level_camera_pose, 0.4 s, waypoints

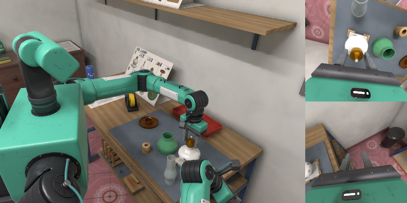R 269 653 491, 67 71 21, 29 0 -96, 37. L 173 673 771, 0 100 0, -66 0 75, 53. Camera 821, 1 52 85, 100 -1 0
R567663373567571521529500404037 L543668443500600500434500575053

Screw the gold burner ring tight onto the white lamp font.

L543669443499600501400499504053
